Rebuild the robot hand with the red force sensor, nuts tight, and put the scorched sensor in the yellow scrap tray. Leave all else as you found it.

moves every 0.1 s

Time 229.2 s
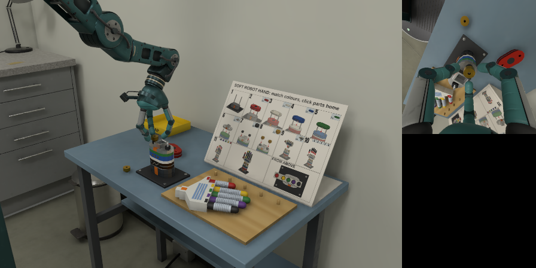C522 R461611530501600500570500571041t500471653i525514653m475514653e437525495

R500500500500558500500
R501500500501558500500
R500501500501558500500
R500500499501558500500
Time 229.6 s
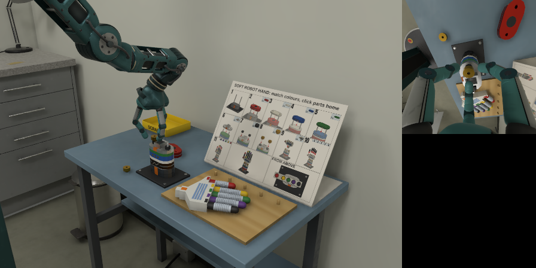C522 R461610530500600499600500507041t500471653i525514653m475514653e436533485

R500500499501558500500
R500500499501558500500
R500501500501558500500
R500501500500558499500
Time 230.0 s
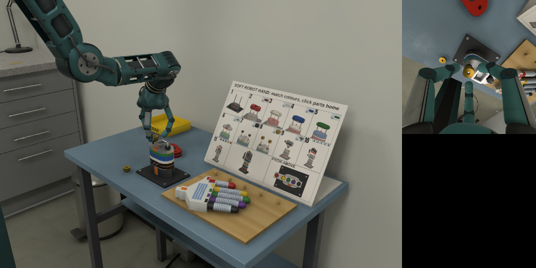C522 R461611530499600500565500424041t500471653i525514653m475514653e426542472

R500500500500558499500
R499500500500557499500
R500501499501554499500
R500502500501548499500t500504500i497498500m503498500
